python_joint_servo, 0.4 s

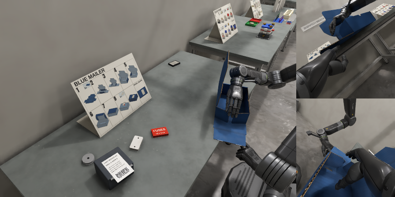R joints 41 12 -50 97 82 -74 -51, 340 106 842, -11 32 -94, -30 89 34, 96, tips 15 -12 123, 21 105 124, 4 106 125, -12 107 122, -28 101 104. L joints 32 59 -123 106 -90 -80 138, 238 214 681, 65 -30 -70, -65 26 -71, 0, tips 32 -78 95, 27 -145 95, 5 -40 64, -9 -38 59, -22 -38 55. Torso joints 268. Base. Camera 198 1049 1550, 48 -64 -60, -79 -61 1
right.servo_j([0.708, 0.211, -0.869, 1.701, 1.424, -1.293, -0.885])
right.gripper.move(0.096)
right.move_thumb(0.015, -0.012, 0.123)
right.move_index(0.021, 0.105, 0.124)
right.move_middle(0.004, 0.106, 0.125)
right.move_ring(-0.012, 0.107, 0.122)
right.move_little(-0.028, 0.101, 0.104)
left.servo_j([0.560, 1.024, -2.149, 1.844, -1.577, -1.401, 2.405])
left.gripper.move(0.000)
left.move_thumb(0.032, -0.078, 0.095)
left.move_index(0.027, -0.145, 0.095)
left.move_middle(0.005, -0.040, 0.064)
left.move_ring(-0.009, -0.038, 0.059)
left.move_little(-0.022, -0.038, 0.055)
torso.move(0.268)
base.move(0.000, 0.000, 0.000)

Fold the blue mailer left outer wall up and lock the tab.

right.servo_j([0.691, 0.214, -0.875, 1.687, 1.420, -1.280, -0.915])
right.move_thumb(0.015, -0.012, 0.124)
right.move_index(0.021, 0.105, 0.125)
right.move_little(-0.028, 0.104, 0.102)
left.move_index(0.027, -0.146, 0.093)
left.move_middle(0.005, -0.040, 0.063)
left.move_ring(-0.010, -0.038, 0.058)
left.move_little(-0.022, -0.037, 0.055)
